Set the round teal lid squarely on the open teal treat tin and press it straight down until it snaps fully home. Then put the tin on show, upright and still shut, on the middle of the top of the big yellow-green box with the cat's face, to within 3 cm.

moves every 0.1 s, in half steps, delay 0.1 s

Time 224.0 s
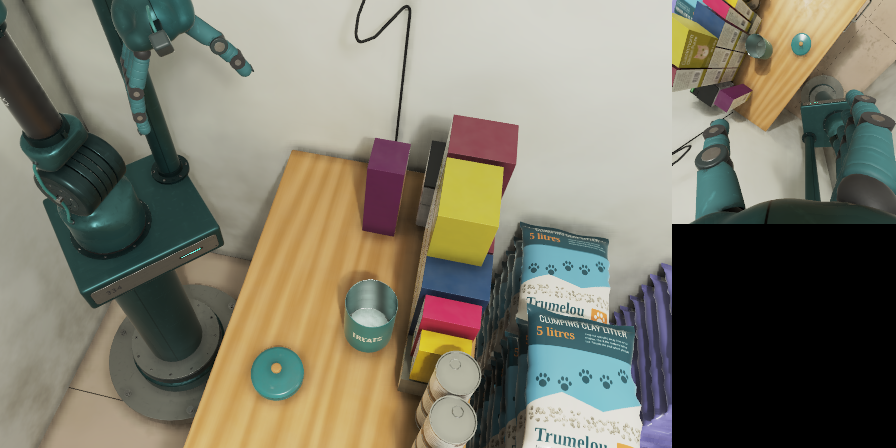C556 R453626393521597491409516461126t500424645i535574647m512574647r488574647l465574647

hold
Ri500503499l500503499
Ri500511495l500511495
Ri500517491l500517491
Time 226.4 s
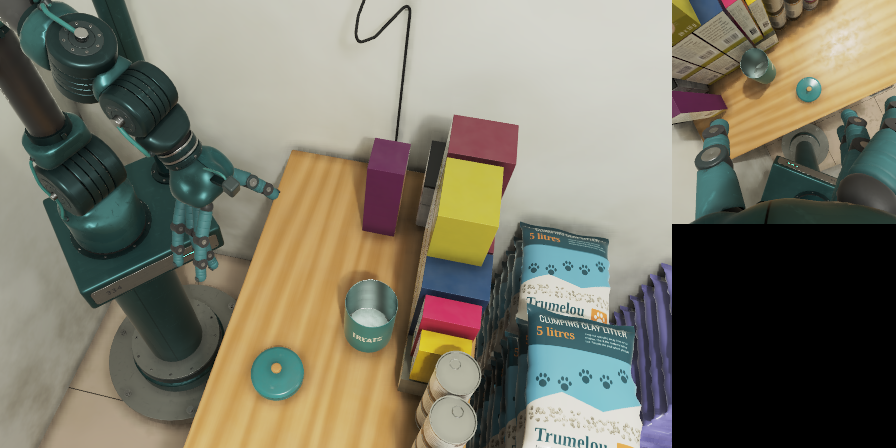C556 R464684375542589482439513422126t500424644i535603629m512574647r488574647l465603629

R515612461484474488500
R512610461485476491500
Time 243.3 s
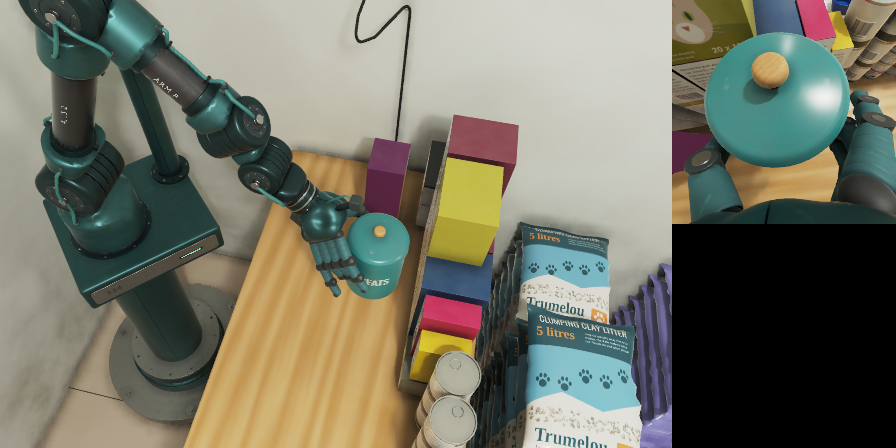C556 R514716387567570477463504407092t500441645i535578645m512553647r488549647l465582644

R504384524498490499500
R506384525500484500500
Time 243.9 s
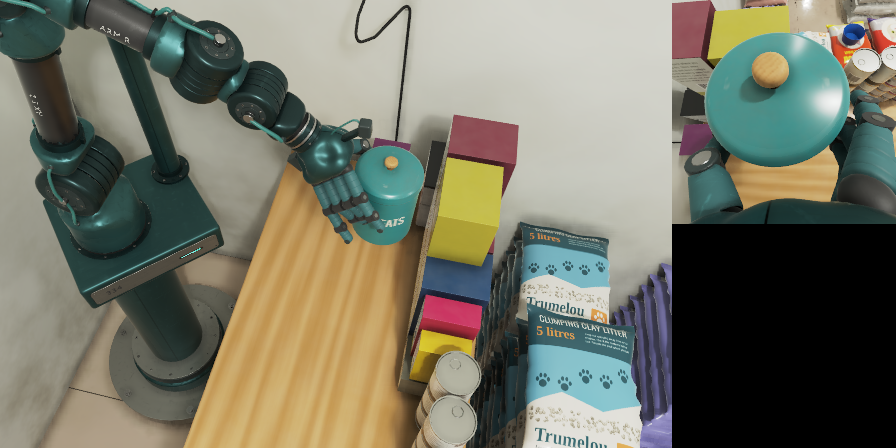C556 R517680395570571486477503403092t500441645i535578645m512553647r488549647l465582644

R549398518
R571412517500498500500
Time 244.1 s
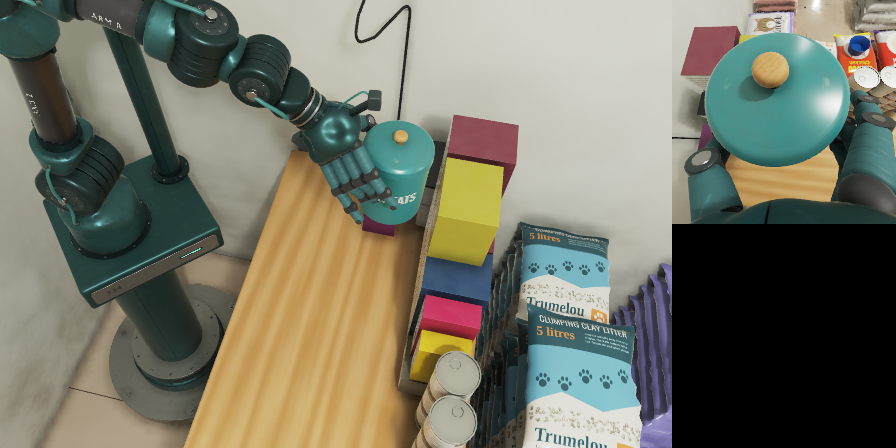C556 R520669397570570490483504402092t500441645i535578645m512553647r488549647l465582644

R590438511500510500500
R602460508501520498500
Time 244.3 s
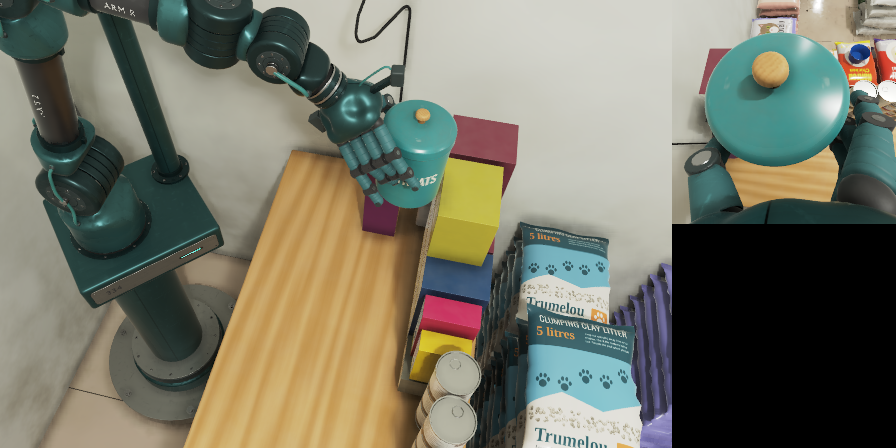C556 R528660398570571490482504402092t500441645i535578645m512553647r488549647l465582644

R602482505500522497500
R592492502498520499500
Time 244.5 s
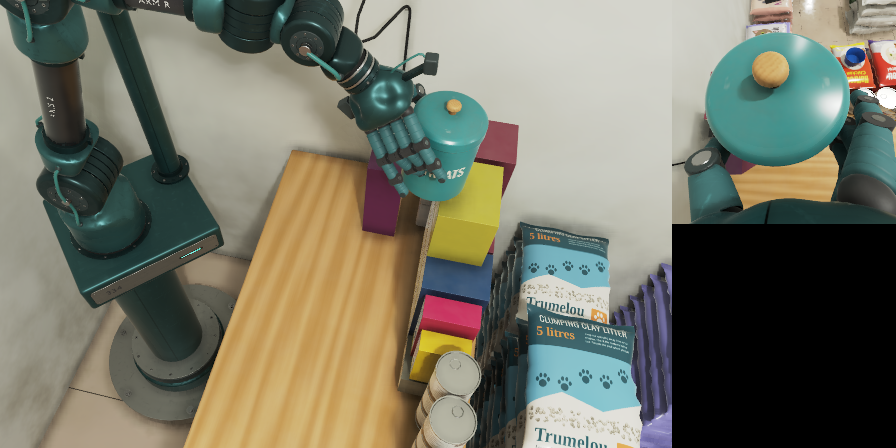C556 R539657399569571485474504404092t500441645i535578645m512553647r488549647l465582644

R573508501498516499500
R556522503500510497500
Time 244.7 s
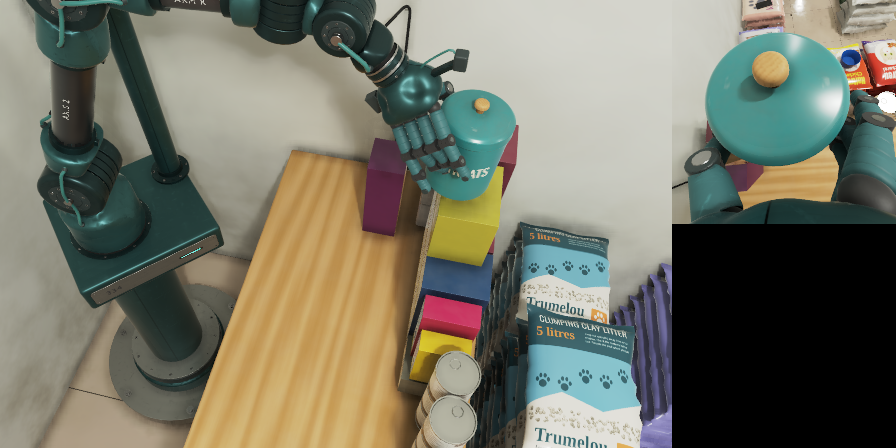C556 R548657399567571480468504405092t500441645i535578645m512553647r488549647l465582644

R533528500500504497500
R514528501
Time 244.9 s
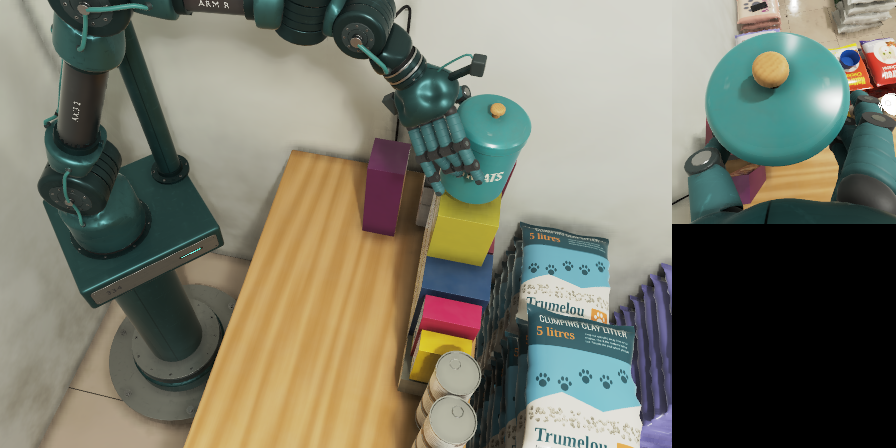C556 R553660399567571478465504406092t500441645i535578645m512553647r488549647l465582644

R504518501
hold
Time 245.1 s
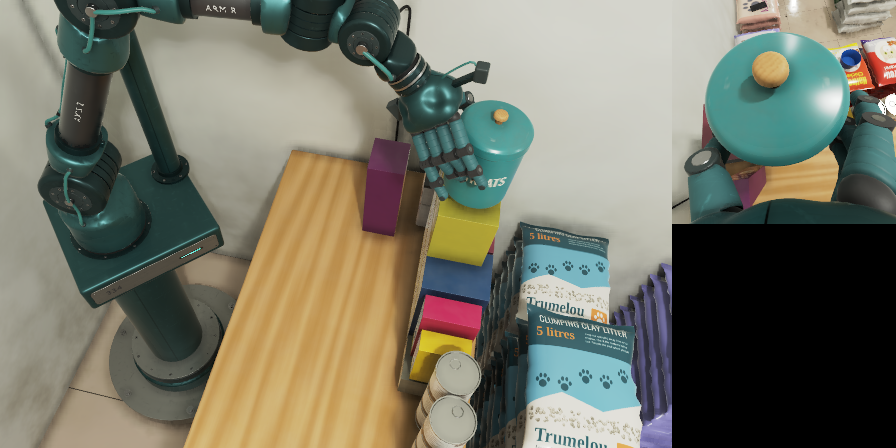C556 R554663399567570478465504406092t500441645i535578645m512553647r488549647l465582644

hold
hold
R498500499
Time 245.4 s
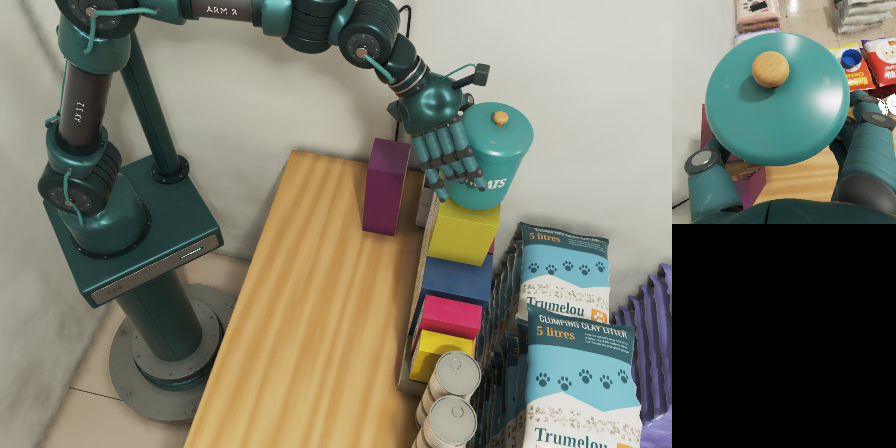C556 R554663399567570478465504406092t500441645i535578645m512553647r488549647l465582644

R498506499498500499500
R497510498
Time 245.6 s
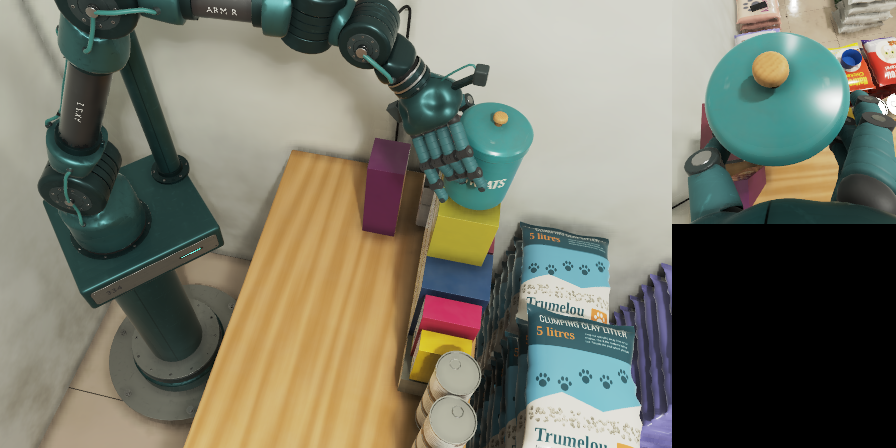C556 R554663399568570478465504406092t500441645i535578645m512553647r488549647l465582644

R497510500500500497500
R497510498500500497500
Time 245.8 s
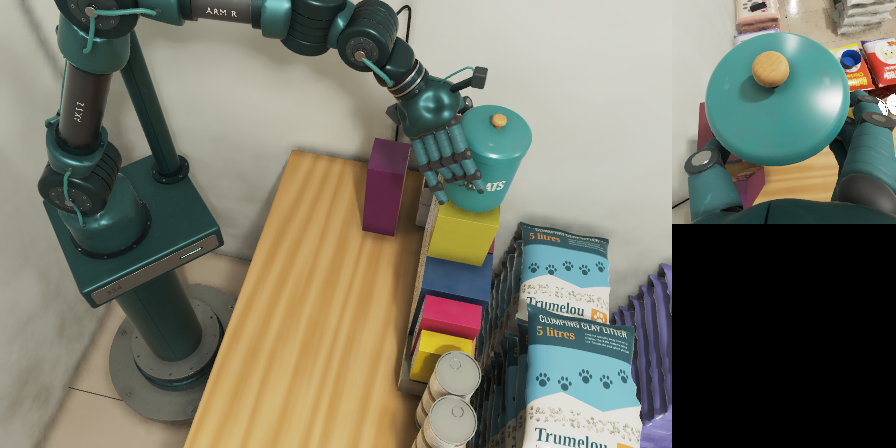C556 R554665398568570477465503406092t500441645i535578645m512553647r488549647l465582644

R498510499
R500508500
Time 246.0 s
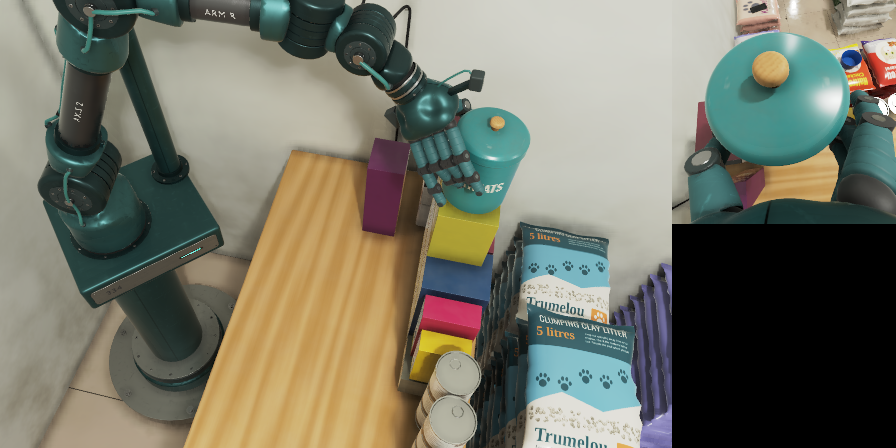C556 R554666398569569477465504406092t500441645i535578645m512553647r488549647l465582644

R499508502
R500498500
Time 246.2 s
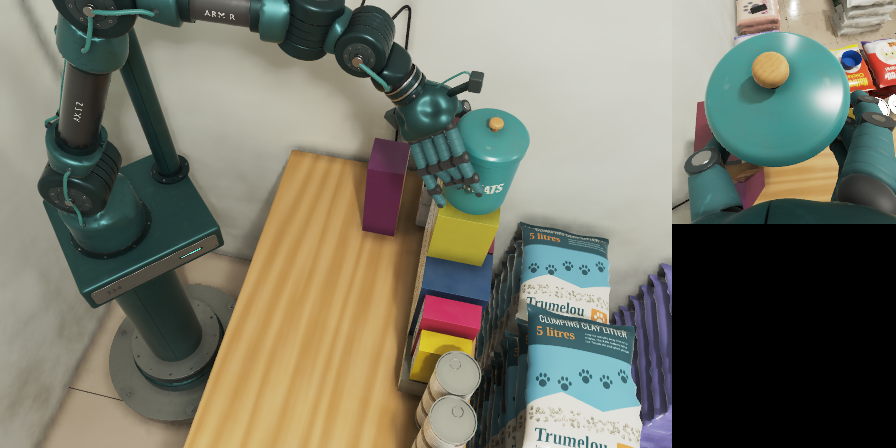C556 R554666398569569477465504406092t500441645i535578645m512553647r488549647l465582644

hold
hold
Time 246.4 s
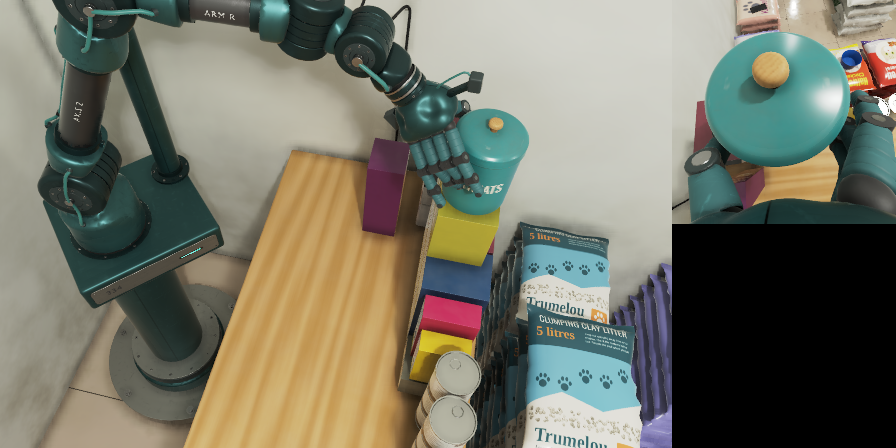C556 R554666398569569477465504406092t500441645i535578645m512553647r488549647l465582644

hold
hold
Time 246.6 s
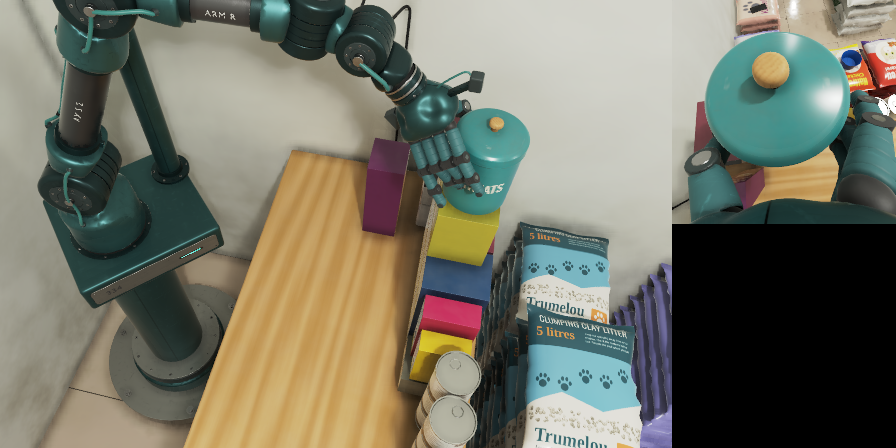C556 R554666398569569477465504406092t500441645i535578645m512553647r488549647l465582644

hold
R500500500t500519501m500484500r500485500
Rt500502500m500499500r500499500
Rt500499500m500501500r500501500
hold
Rt500499500m500501500r500501500
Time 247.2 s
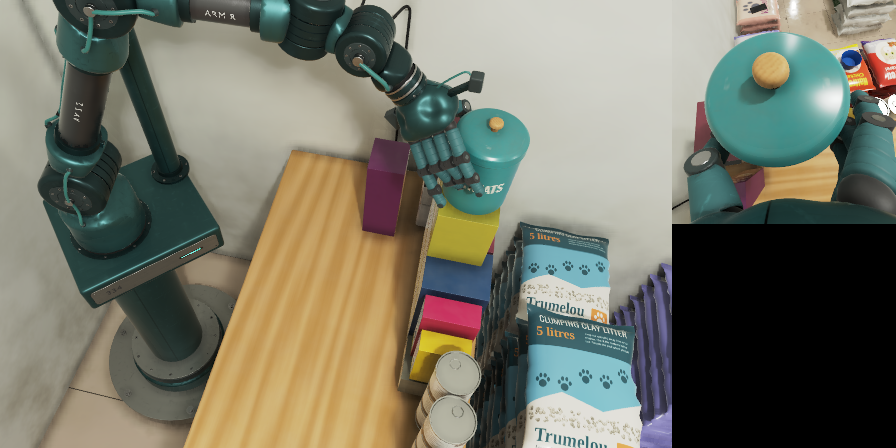C556 R554666398569569477465504406095t500440645i535578645m512554646r488551647l465582644

hold
Rt500496500m500504500r500504500
Rt500491500i500512493m500509500r500512500l500510494
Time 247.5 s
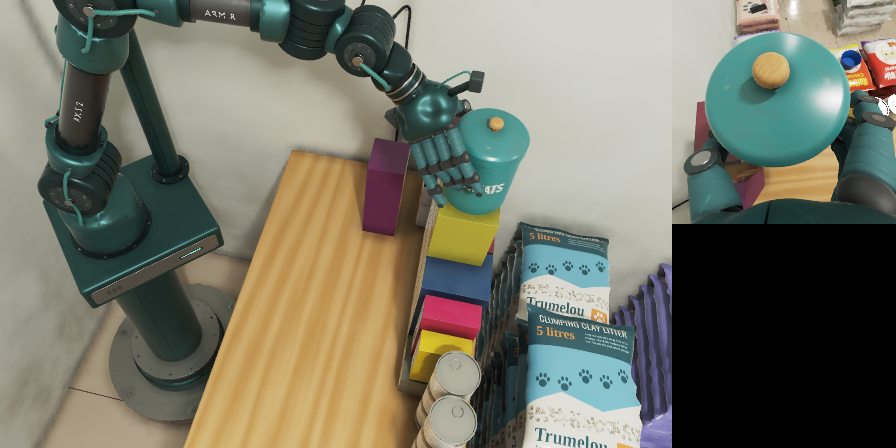C556 R554666398569569477465504406097t500438644i535578645m512555646r488552647l465582644

Rt500489500i500514492m500512500r500515500l500515490
Rt500489500i500514492m500513500r500515500l500516489
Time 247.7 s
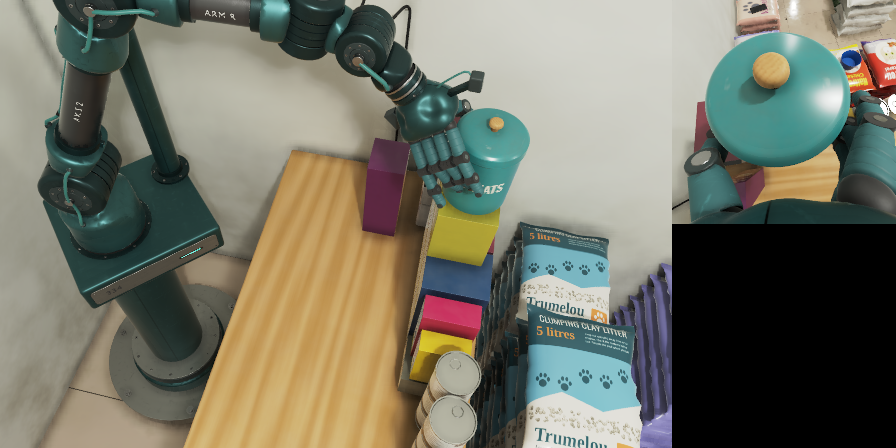C556 R554666398569569477465504406108t500434645i535582643m512561647r488559647l465586642

Rt500492500i500513491m500510500r500511500l500512491
Ri500511492m500507500r500507500l500508494
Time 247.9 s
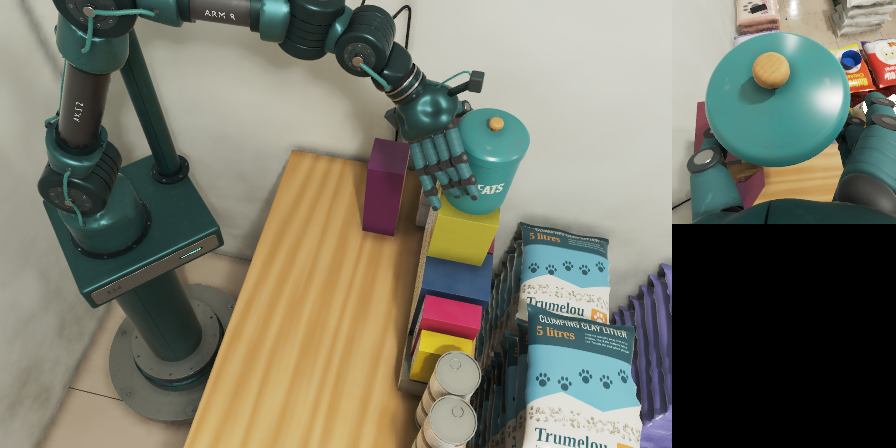C556 R554666398569569477465504406124t500427644i535591638m512569647r488569647l465596635

Ri500509493l500505496
Ri500506495
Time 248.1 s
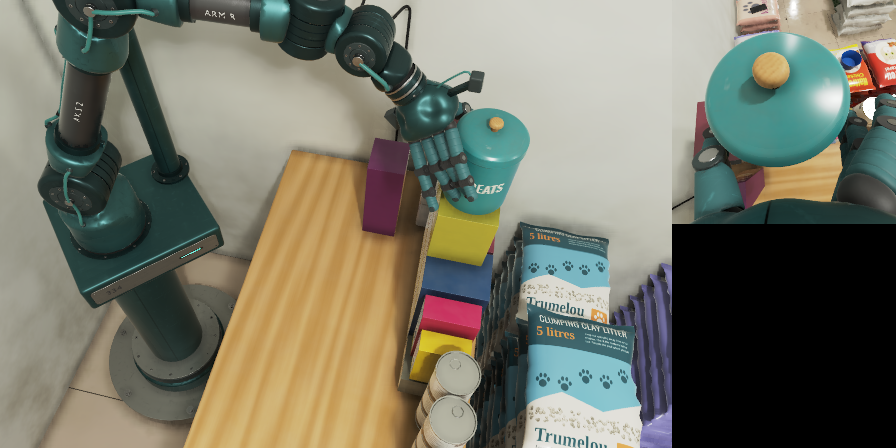C556 R554666398569569477465504406126t500424644i535598633m512574646r488573647l465601631

R496496502l500501499
R485486506
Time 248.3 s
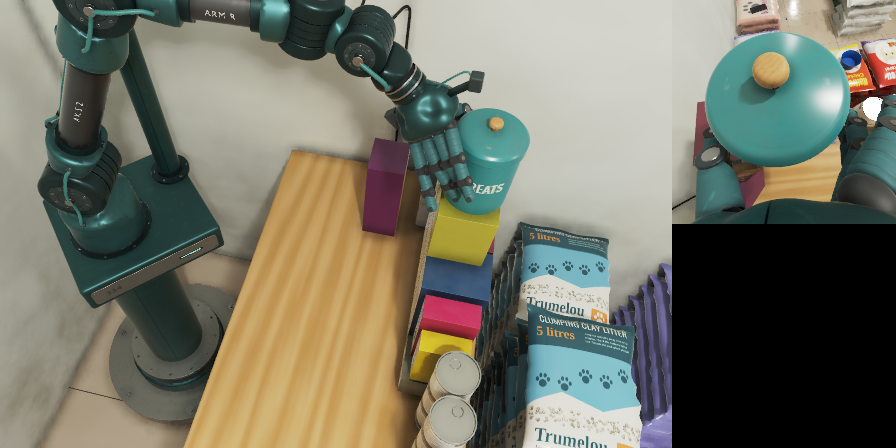C556 R554666398569569477465504406126t500424644i535601630m512574647r488574647l465602630

R473474509
R463462512
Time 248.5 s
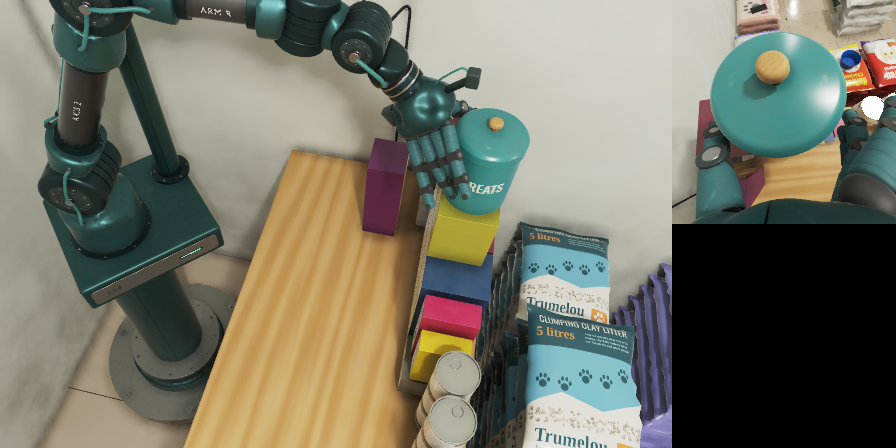C556 R552664399569569477465504406126t500424644i535602629m512574647r488574647l465601630

R456452514l500502498
R447446517
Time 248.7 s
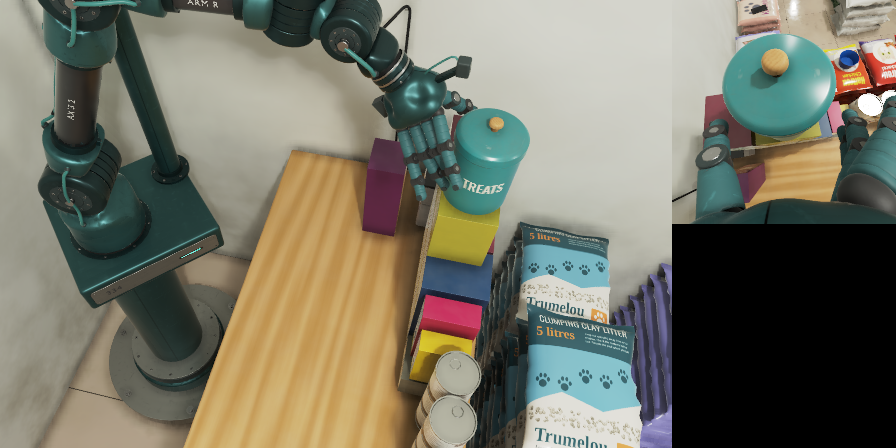C556 R548660400569569477465504406126t500423644i535602629m512574647r488574647l465601631

R443442519
R444442520
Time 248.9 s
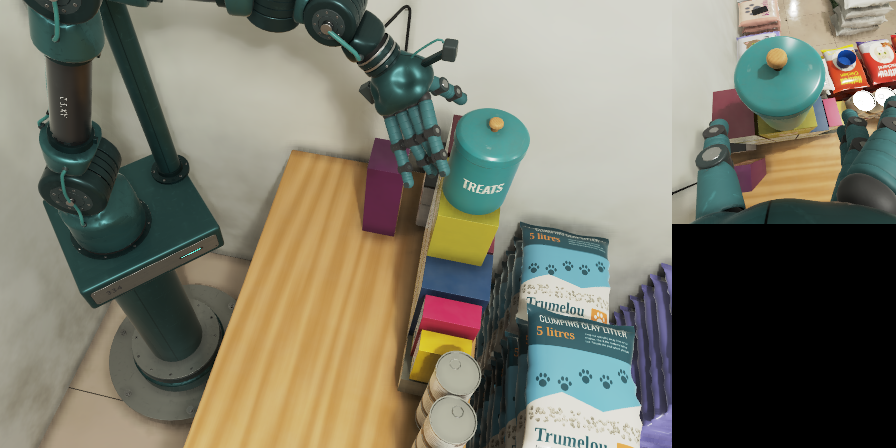C556 R542654402569569477465504406126t500424644i535602629m512574647r488574647l465601631

R449448516
R455454513
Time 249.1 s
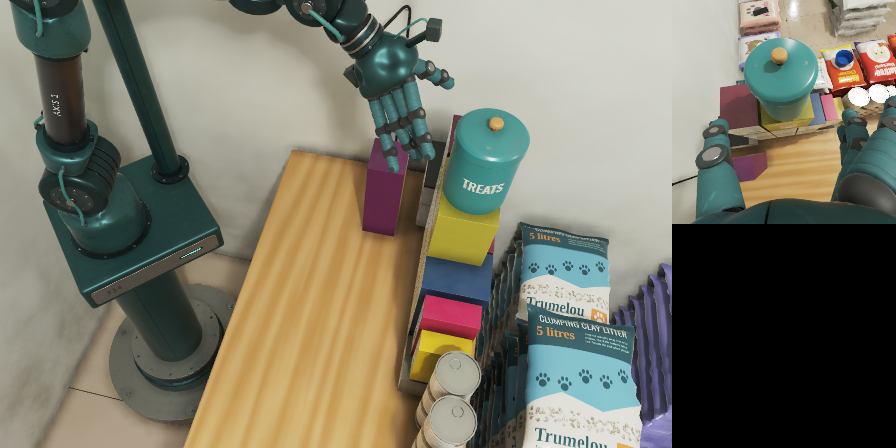C556 R536648404569569477465504406126t500423644i535602629m512574647r488574647l465601631

R463462512
R471468511
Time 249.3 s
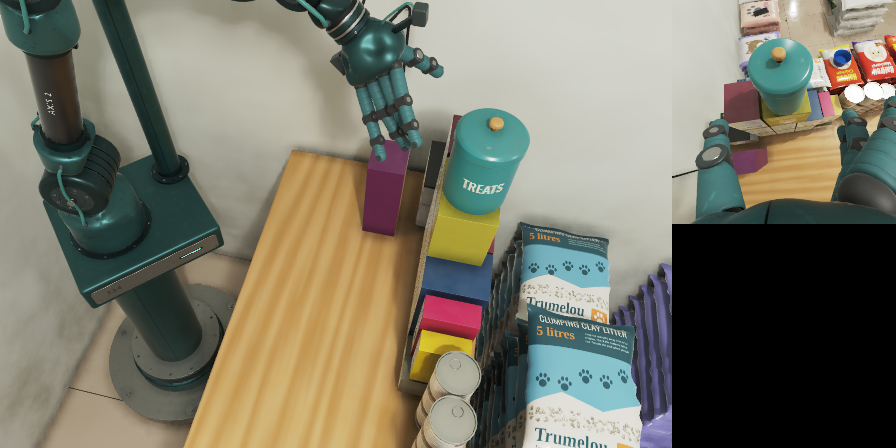C556 R532644406569569477465504406126t500424644i535602629m512574647r488574647l465601631

R480478507
hold
